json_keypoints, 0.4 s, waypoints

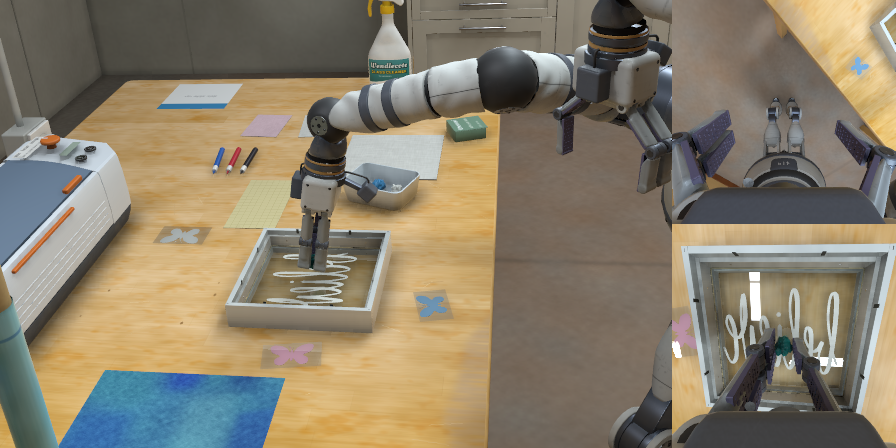R 504 -432 59, 17 -7 -98, -69 -72 -7, 22. L 343 -1 308, 0 0 -100, 0 -100 0, 120. Camera 1111 598 773, -47 -74 -48, -82 57 -8
{"right": {"points": [483.2, -423.3, 177.1, 518.6, -417.2, 60.7, 489.8, -447.2, 57.8]}, "left": {"points": [343.2, -0.9, 428.3, 343.2, -71.1, 308.4, 343.3, 68.9, 308.2]}}

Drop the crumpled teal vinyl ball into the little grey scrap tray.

{"right": {"points": [435.1, -448.4, 234.5, 467.5, -446.3, 117.6, 441.1, -471.0, 115.4]}, "left": {"points": [343.4, -0.9, 427.7, 343.4, -71.2, 307.8, 343.5, 68.8, 307.5]}}
